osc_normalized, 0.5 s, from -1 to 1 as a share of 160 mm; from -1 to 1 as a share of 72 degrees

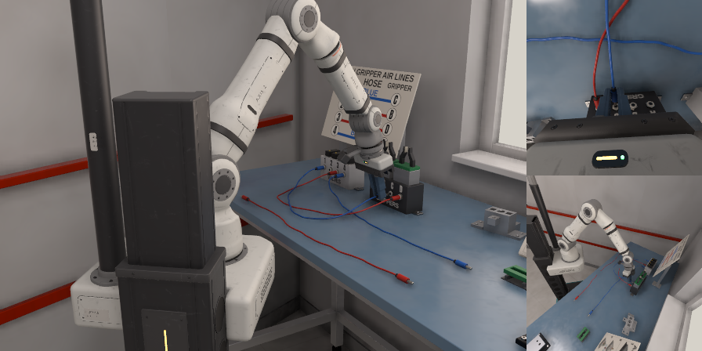R 519 -358 53, 17 -20 -97, 77 63 0, 11. Base. Camera -984 -328 539, 94 19 -28, 19 -98 -2

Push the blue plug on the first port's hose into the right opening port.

[0.032, -0.040, -0.003, 0.000, 0.000, 0.000, 1.00, 0.000, 0.000, 0.000]
